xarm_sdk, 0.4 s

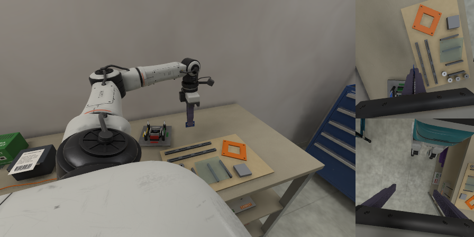R 371 -104 1206, 0 0 -100, 0 100 0, 128. L 358 617 988, 4 -1 -100, -16 -99 0, 4. Base. Head 70 33. Camera 100 84 1393, 29 79 -54, 94 -34 0
right.set_servo_cartesian([371.1, -103.8, 1205.5, 179.9, 0.0, 180.0])
right.set_gripper_position(850)
left.set_servo_cartesian([357.6, 616.9, 988.1, 179.7, -2.4, -9.5])
left.set_gripper_position(24)
base.move(0.0, 0.0, 0.0)
head.move(69.9, 32.9)

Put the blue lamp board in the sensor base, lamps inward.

right.set_servo_cartesian([371.2, -103.9, 1205.5, 179.9, 0.1, 179.9])
left.set_servo_cartesian([298.4, 692.0, 987.9, 180.3, -3.9, -14.2])
left.set_gripper_position(2)
